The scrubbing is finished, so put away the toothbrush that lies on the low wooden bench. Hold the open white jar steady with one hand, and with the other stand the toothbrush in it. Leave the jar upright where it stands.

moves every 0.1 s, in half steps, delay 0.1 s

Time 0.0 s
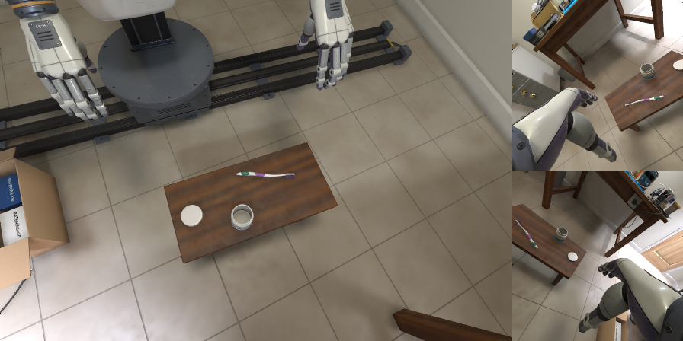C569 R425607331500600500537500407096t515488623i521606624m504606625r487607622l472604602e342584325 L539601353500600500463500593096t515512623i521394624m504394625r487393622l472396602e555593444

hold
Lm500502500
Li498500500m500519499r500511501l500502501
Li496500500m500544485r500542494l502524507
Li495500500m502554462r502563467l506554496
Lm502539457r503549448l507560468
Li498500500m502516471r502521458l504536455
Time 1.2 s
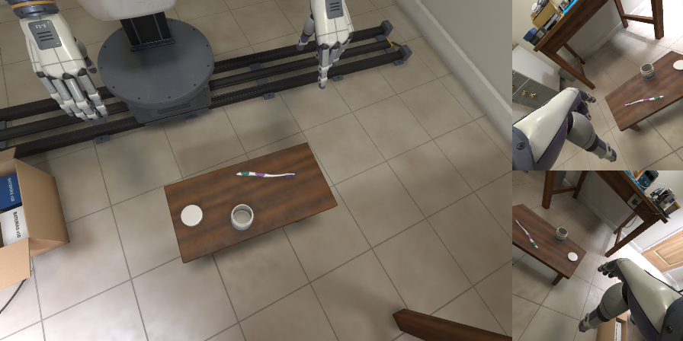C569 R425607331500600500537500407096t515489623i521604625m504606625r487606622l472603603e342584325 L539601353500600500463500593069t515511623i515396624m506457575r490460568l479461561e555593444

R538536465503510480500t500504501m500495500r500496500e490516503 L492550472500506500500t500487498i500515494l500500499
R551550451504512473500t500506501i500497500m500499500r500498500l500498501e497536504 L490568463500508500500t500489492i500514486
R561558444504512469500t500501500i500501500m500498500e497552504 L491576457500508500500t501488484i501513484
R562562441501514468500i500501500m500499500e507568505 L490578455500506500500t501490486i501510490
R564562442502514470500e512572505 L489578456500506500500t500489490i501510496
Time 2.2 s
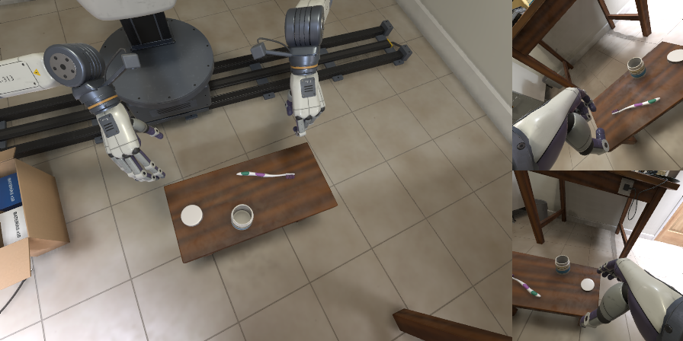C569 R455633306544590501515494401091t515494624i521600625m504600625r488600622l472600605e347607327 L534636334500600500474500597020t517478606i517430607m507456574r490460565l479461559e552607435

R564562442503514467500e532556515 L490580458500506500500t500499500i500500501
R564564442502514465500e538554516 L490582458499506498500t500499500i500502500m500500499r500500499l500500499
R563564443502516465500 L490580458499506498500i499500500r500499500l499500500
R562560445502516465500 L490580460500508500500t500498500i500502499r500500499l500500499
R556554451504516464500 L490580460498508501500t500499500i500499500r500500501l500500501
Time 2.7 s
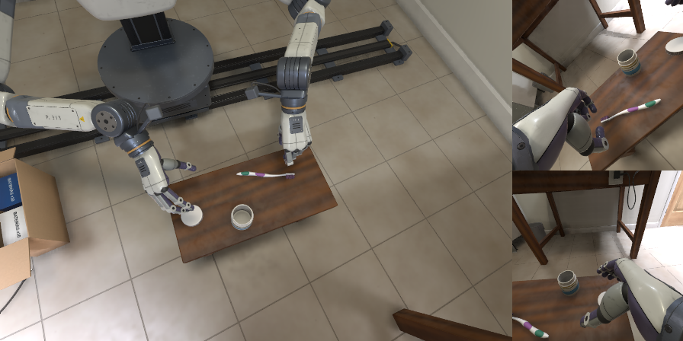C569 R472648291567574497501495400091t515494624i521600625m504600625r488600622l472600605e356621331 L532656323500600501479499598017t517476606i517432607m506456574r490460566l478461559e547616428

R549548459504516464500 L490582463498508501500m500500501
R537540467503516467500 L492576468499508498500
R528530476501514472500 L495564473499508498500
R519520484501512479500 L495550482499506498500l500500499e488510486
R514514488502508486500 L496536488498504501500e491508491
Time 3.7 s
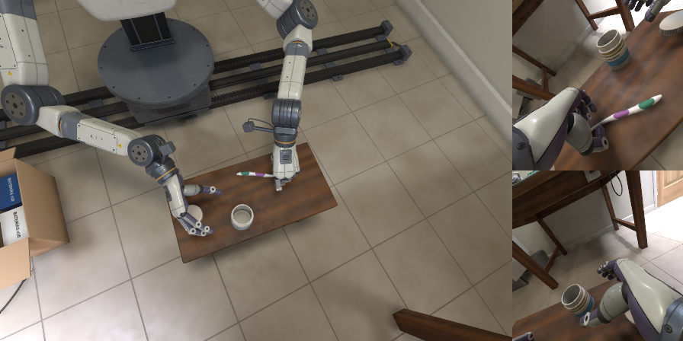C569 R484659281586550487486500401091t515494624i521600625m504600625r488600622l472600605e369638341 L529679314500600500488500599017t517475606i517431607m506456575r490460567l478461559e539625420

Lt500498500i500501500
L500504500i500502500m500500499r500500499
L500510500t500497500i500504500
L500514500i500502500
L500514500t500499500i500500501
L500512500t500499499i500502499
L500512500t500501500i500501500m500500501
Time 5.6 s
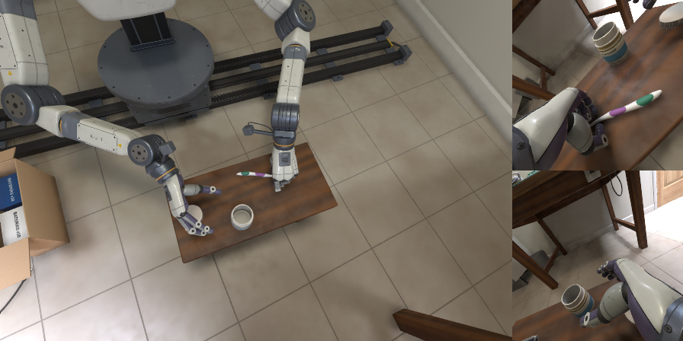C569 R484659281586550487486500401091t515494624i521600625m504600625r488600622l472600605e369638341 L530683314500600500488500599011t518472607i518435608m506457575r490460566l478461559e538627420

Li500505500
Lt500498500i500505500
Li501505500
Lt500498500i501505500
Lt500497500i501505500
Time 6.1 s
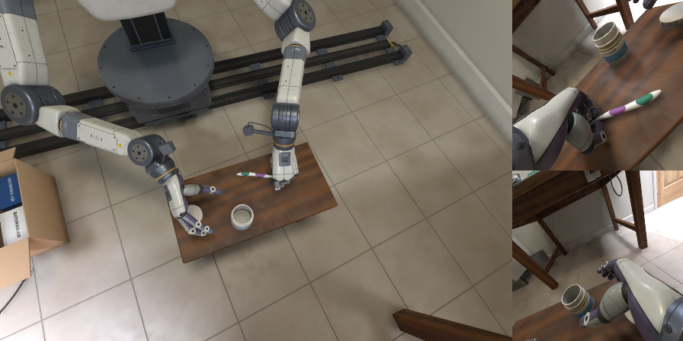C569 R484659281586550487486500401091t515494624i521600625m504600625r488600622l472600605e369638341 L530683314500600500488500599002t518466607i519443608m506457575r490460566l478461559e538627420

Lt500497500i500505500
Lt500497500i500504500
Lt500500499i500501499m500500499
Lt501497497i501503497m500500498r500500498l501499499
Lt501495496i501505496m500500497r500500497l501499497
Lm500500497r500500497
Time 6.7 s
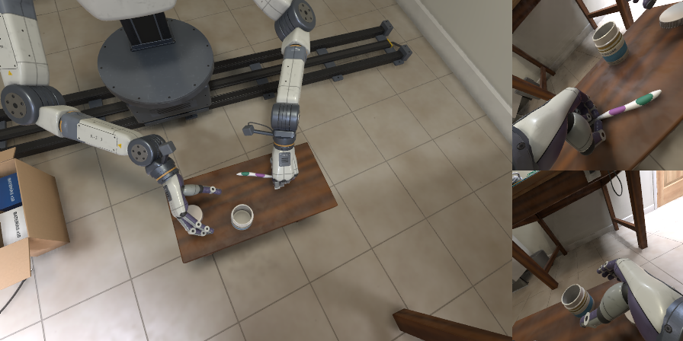C569 R484659281586550487486500401091t515494624i521600625m504600625r488600622l472600605e369638341 L530683314500600500488500599000t518464606i519447607m506457573r490460565l479461559e538627420

Lt500495498i501505498m500500497r500500497l501500498
Lm500500497r500500497l500500498
Lt500495498m500500497r500500497l500500498
Lt501494498i501505498m500500497r500500497l500500498
R502502499 L500498500
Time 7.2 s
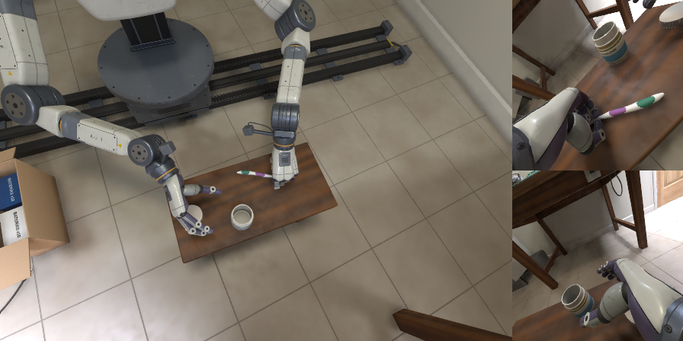C569 R484659281586550487486500401091t515494624i521600625m504600625r488600622l472600605e369638341 L530683314500600500488500599000t518464606i520448607m507456568r490460560l479460555e538627420

R513508500 L499488498499500498500m500500497r500499497l500499498
R528514497 L500472496498502496500
R541522497 L500452487494506489500
R549526495 L499438480491510482500i500506497m500499498r499499499l500499499
R554530495 L495426469486514478500
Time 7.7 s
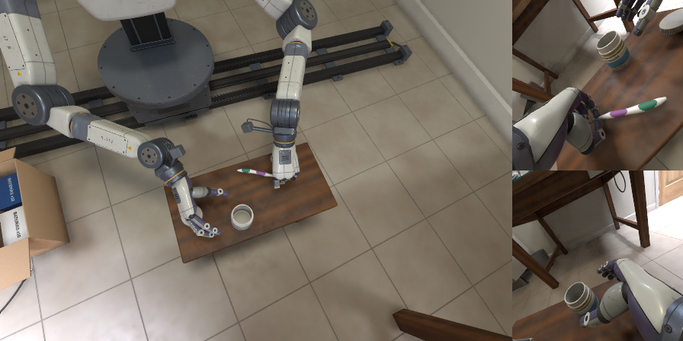C569 R490663280586550488486500401091t515494624i521600625m504600625r488600622l472600605e375638342 L530677312505600497490503599000t518463606i520447608m507456565r490459557l478459552e539625419

R554530495 L495420460482518473500
R546526494 L493420452481520472500m500499499r500498499l500500499
R537520494t500507500i500494500m500494500r500494500l500499501e547490507 L490422446483520471500
R525514496t500513500i500488500m500488500r500488500l501494503 L491426444482518469500
R517510498t500512500i500489500m500488500r500488500l501492504 L490430442480518470500
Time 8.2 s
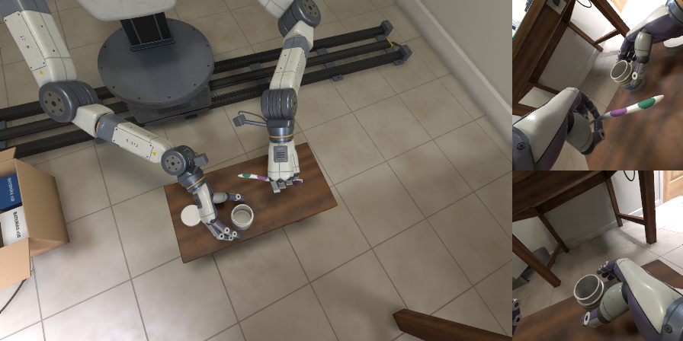C569 R502669279586550488486500401082t515498624i521595626m504596625r488596622l472600605e390638345 L529657300526594480508518598000t518463606i519448608m507455563r490457556l478458551e540621414

Rt500512500i500489500m500488500r500488500l500489504 L487436444480520470500
Rt500513500i500488500m500488500r500488500l500489502 L486440442480520470500
R500500500t500506500i500493500m500493500r500493500l500490501 L484446443481520472500
Ri500501500m500501500r500498500l500495500 L483452446481518472500e489482470
Rt500510499i500500499m500501499 L480458449481518472500
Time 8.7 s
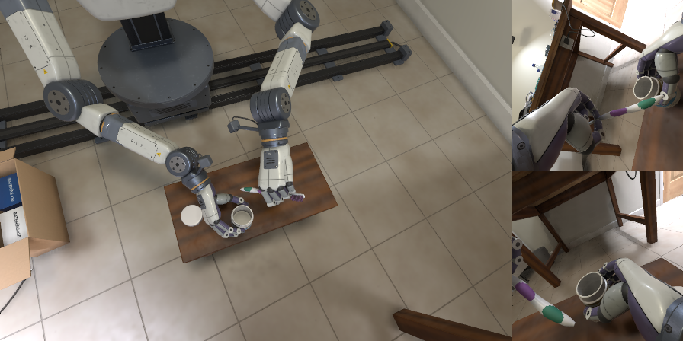C569 R504670279586550487486500401058t515509625i521582626m504582626r488581622l473582609e392637346 L526641285544580459531529591000t518463606i519448608m507455563r490457556l478458551e537617406

Rt500513499i500498500m500500499 L478462453480520470500
Ri500496500m500497499 L477470460480520470500
Rt499512499i500493500m500494500l500498500 L478474466480518470500
L473482474481520472500
L472488481481520472500
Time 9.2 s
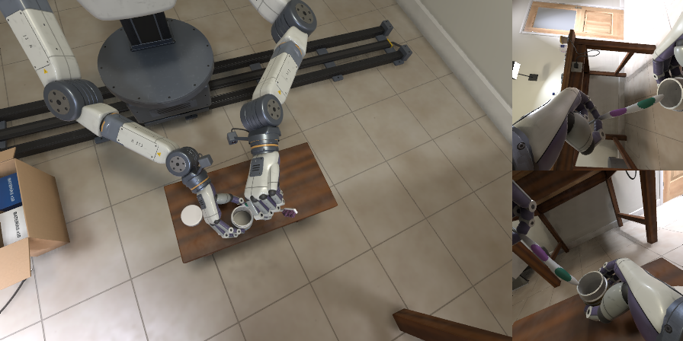C569 R504670279586550487486500401057t516512624i521583626m504584625r487582622l472581609e393637346 L521632273554559440553532578000t518463606i519448608m507455563r490457556l478458551e534615400

L477496490484516474500
L479500495486514478500
L484502499490510485500
L488502502493506490500
L492502502495504494500
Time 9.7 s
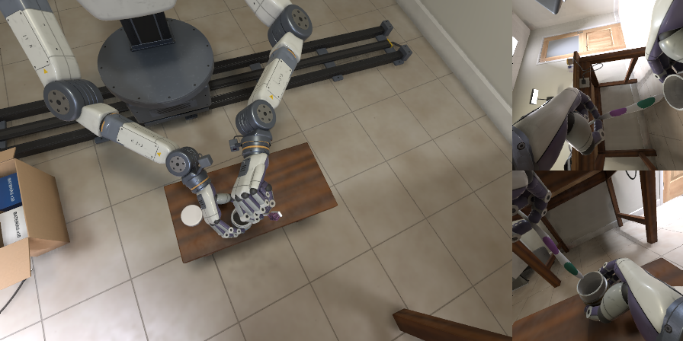C569 R504670279586550487486500401057t515512624i521583626m504584626r487582622l472580609e393637346 L516630271555540427568530567000t518463606i519448608m507455562r490457556l478458551e532619400

hold
hold
hold
L502518499501498502500
L502536499500498504500
L497556499498498505500
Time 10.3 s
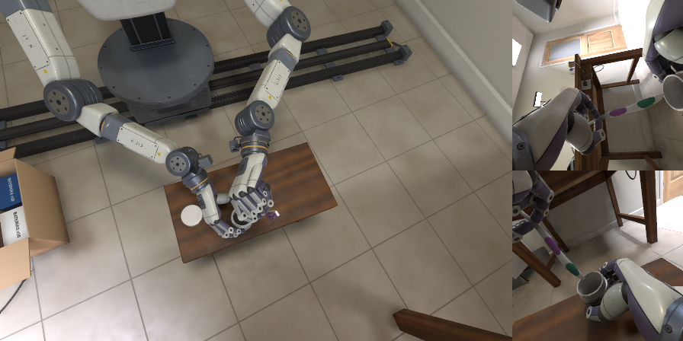C569 R504670279586550487486500401057t515512624i521583626m504584626r487582622l472580609e393637346 L515631271555538426569530566000t518463606i519448608m507455562r490457556l478458551e531621401

L496564500498498505500
L488570504
L488568506
L488558506
L491542505
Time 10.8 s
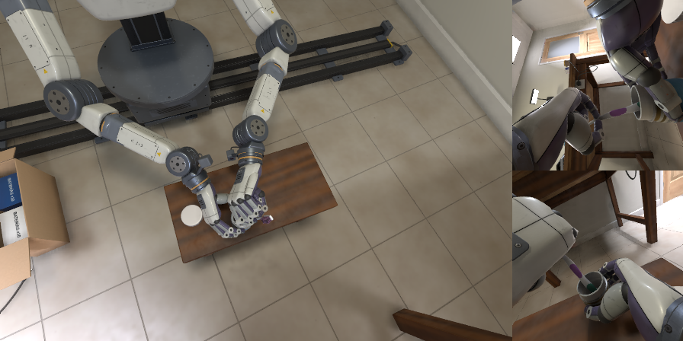C569 R504670279586550487486500401057t515512624i521583626m504584626r487582622l472580609e393637346 L513647272554540426567532567000t518463606i519448608m507455562r490457556l478458551e524633403

L493528504
L495516503
L498508501
hold
L500500500
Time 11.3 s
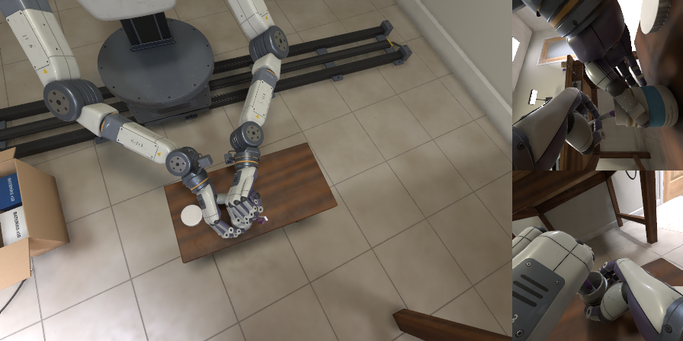C569 R504670279586550487486500401057t515512624i521583626m504584626r487582622l472580609e393637346 L512654273555540426567532567000t518463606i519448608m507455562r490457556l478458551e520638404

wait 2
Lt500497499i501503498
Lt499500500i500501500
Lt500502500i500498500
Lt500504500i499496500
Lt501506500i499491499m500500502r500501502l500501501
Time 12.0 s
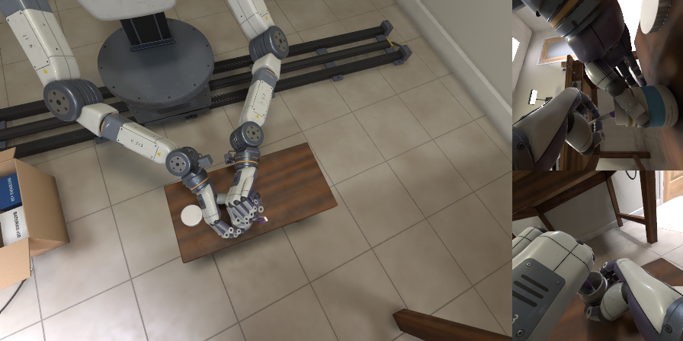C569 R504670279586550487486500401057t515512624i521583626m504584626r487582622l472580609e393637346 L512654273555540426567532567000t517465607i519447608m507455562r490457556l478458551e520638404

Lm500501506r500504504l501503503
Lt500500499r500501505l501502505
Lt500498500m500500506r500501503
L497498504t499510501i499488500m500500505r500499504
L494494510t497517507i497477510m500501505l501500502
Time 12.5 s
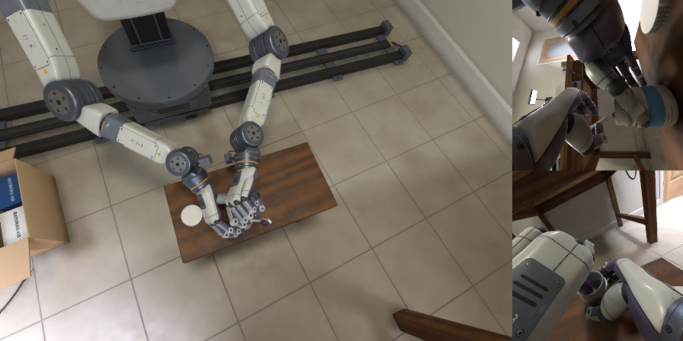C569 R504670279586550487486500401057t515512624i521583626m504584626r487582622l472580609e393637346 L512654273555540426567532567007t518469606i518438607m507456569r490459561l478461555e520638404

L490488519t497517509i498482510r500499503
L488480529t497512507i498489507r500500502l500500502
Rt500506500i499497500m500497500r500499500 L490472541t499507504i500497502l500500502
Rt499500500i500499500m500499500r500499500 L495466552t500504502r500501501
Rt500498500i500502500m500502500r500502500l500502500 L503460557t500502501r500501501l500500501
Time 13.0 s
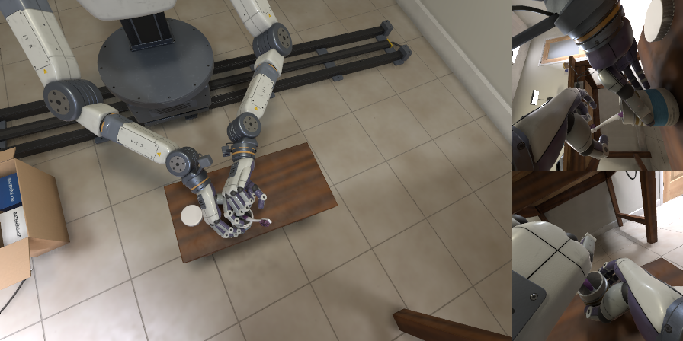C569 R504670279586550487486500401057t515511624i521583626m504584626r487582622l472580609e393637346 L510650278555539426567532567039t514490616i515415618m507457574r490459565l478461558e523638409

Rt500496500i500505500m500505500r500505500l500504500 L512460554t501501500
Rt500490500i500511500m500511500r500512500l500510499 L520462551
Rt500483500i500515500m500516500r500515500l500516496 L521466545r500500501e542472537
R496496500i500512500r500513500 L522472538
R485490501t500494499m500506499l500507497 L519478528
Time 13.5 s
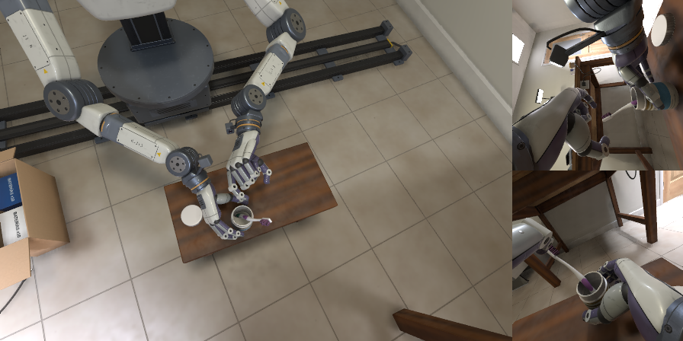C569 R504670279586550487486500401082t515499625i521595626m504595626r487594622l472591608e393637346 L512640292555540426567532567041t515492617i515415618m507457574r490460566l478461559e534633419

R464480505t500499500l500504498 L514486518
R442468510
R424456510l500502499e406504479
R414450513e399496478
R421454514e409492482
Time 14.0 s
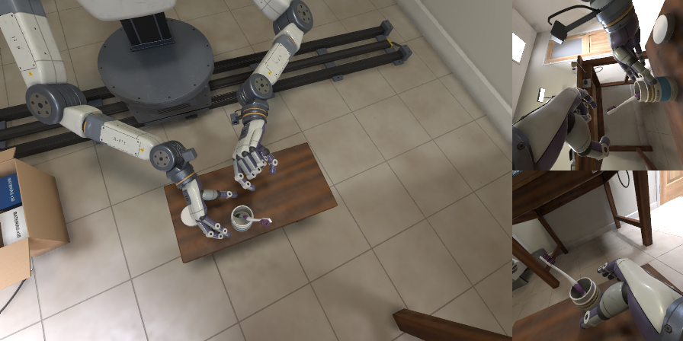C569 R493664280586550487485500401094t515492624i521601626m504601625r487601622l472600604e379639343 L515637296554540426567532567041t516492617i515415618m507457574r490460566l478461559e538630423

R436464511l500501500
R458476506 L500500500
R481488503
hold
hold
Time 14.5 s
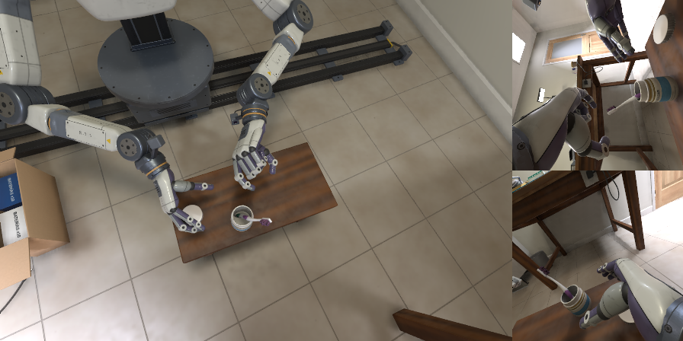C569 R479656283586550487485500401094t515492624i521601626m504601625r487601622l472601604e363637341 L515637296555540426567532567041t516492617i515415618m507457574r490460566l478461559e538630423

hold
hold
hold
hold
hold
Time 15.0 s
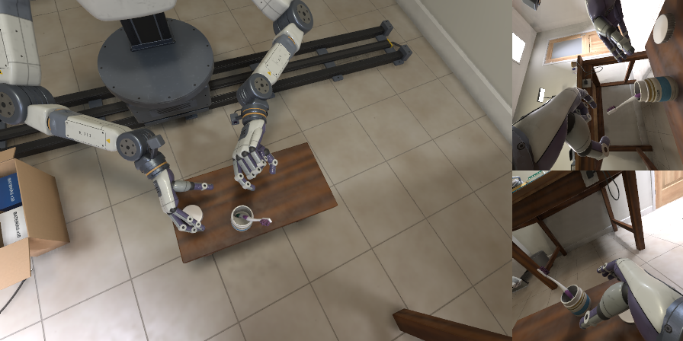C569 R479656283586550487486500401094t515492624i521601626m504601625r487601622l472601604e363637341 L515637296555540426567532567041t516492617i515415618m507457574r490460566l478461559e538630423

hold
hold
hold
hold
hold
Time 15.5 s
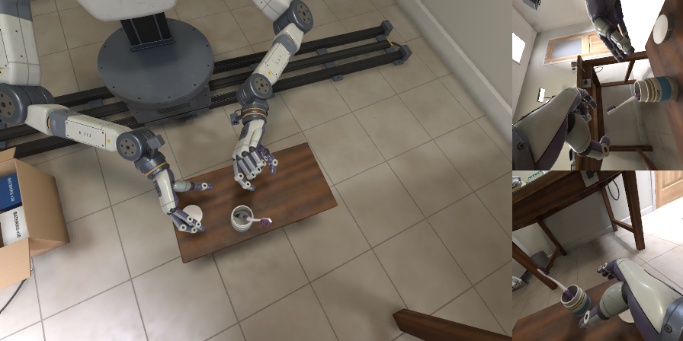C569 R479656283586550487486500401094t515492624i521601626m504601625r487601622l472601604e363637341 L515637296555540426567532567041t516492617i515415618m507457574r490460566l478461559e538630423

done
